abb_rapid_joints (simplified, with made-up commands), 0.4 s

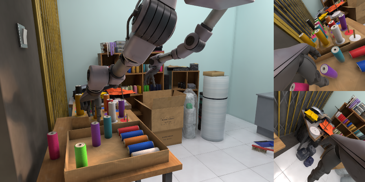R joints 27 -14 48 -22 -40 15, 625 -130 184, 0 0 -100, 100 0 0, 96, tips 15 -12 123, 26 105 124, 5 106 125, -16 106 122, -40 102 103. L joints -34 31 99 21 -27 12, 282 437 148, 0 0 -100, -100 -1 0, 75, tips 15 -1 124, 25 -92 125, 5 -92 125, -11 -40 66, -27 -37 60. Torso joints 732. Base. Camera -468 692 420, 82 -53 -20, -55 -84 -2
T_ROB_R: MoveAbsJ [27.2,-14.0,47.9,-21.9,-39.9,14.7], v10, fine, tool0;
T_ROB_R: g_MoveTo 96.0;
T_ROB_R: Set_thumb [15.0,-12.0,123.1];
T_ROB_R: Set_index [25.9,105.4,124.4];
T_ROB_R: Set_middle [5.0,106.2,125.3];
T_ROB_R: Set_ring [-16.1,106.2,121.7];
T_ROB_R: Set_little [-39.7,102.0,103.2];
T_ROB_L: MoveAbsJ [-33.9,31.2,99.3,20.9,-27.3,11.6], v10, fine, tool0;
T_ROB_L: g_MoveTo 75.3;
T_ROB_L: Set_thumb [14.9,-1.5,124.3];
T_ROB_L: Set_index [24.6,-91.7,125.5];
T_ROB_L: Set_middle [5.0,-91.9,125.4];
T_ROB_L: Set_ring [-11.3,-40.3,65.9];
T_ROB_L: Set_little [-27.0,-37.3,59.6];
Set_torso [732.3];
Set_base [0.0,0.0,0.0];

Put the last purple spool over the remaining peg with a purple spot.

T_ROB_R: MoveAbsJ [27.3,-14.0,47.9,-21.8,-39.9,14.7], v10, fine, tool0;
T_ROB_L: MoveAbsJ [-32.9,30.2,97.8,21.4,-27.1,10.0], v20, fine, tool0;
T_ROB_L: g_MoveTo 75.4;
T_ROB_L: Set_thumb [14.9,-1.6,124.3];
T_ROB_L: Set_index [24.6,-91.9,125.5];
T_ROB_L: Set_middle [5.0,-92.1,125.4];
T_ROB_L: Set_ring [-11.3,-40.3,66.0];
T_ROB_L: Set_little [-27.1,-37.3,59.3];
Set_base [0.0,0.1,0.0];
